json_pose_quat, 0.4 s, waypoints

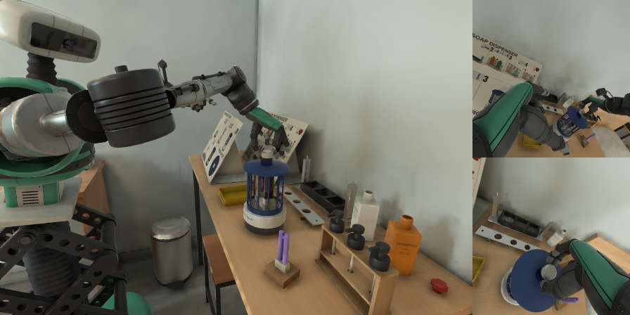R 584 -260 239, 0 2 -100, 89 -45 -1, 36, tips 15 21 124, 23 72 125, 6 73 125, -10 41 63, -21 39 56. L 487 50 352, 5 -93 -37, -100 -5 -2, 72, tips 15 12 123, 15 -106 124, 6 -44 74, -10 -40 67, -21 -39 60. Camera 211 -812 442, 42 85 -31, 90 -44 0
{"right": {"position": [0.584, -0.260, 0.239], "rotation": [0.008, -0.852, -0.524, -0.003], "gripper": 0.036, "thumb": [0.015, 0.021, 0.124], "index": [0.023, 0.072, 0.125], "middle": [0.006, 0.073, 0.125], "ring": [-0.010, 0.041, 0.063], "little": [-0.021, 0.039, 0.056]}, "left": {"position": [0.487, 0.050, 0.352], "rotation": [0.384, 0.594, -0.574, 0.412], "gripper": 0.072, "thumb": [0.015, 0.012, 0.123], "index": [0.015, -0.106, 0.124], "middle": [0.006, -0.044, 0.074], "ring": [-0.010, -0.040, 0.067], "little": [-0.021, -0.039, 0.060]}}

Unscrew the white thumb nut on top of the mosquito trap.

{"right": {"position": [0.584, -0.259, 0.238], "rotation": [0.001, -0.973, -0.231, 0.001], "gripper": 0.037, "thumb": [0.016, 0.022, 0.124], "index": [0.023, 0.073, 0.126], "middle": [0.006, 0.072, 0.125], "ring": [-0.010, 0.041, 0.065], "little": [-0.022, 0.039, 0.060]}, "left": {"position": [0.487, 0.051, 0.352], "middle": [0.006, -0.043, 0.075], "little": [-0.021, -0.039, 0.061]}}
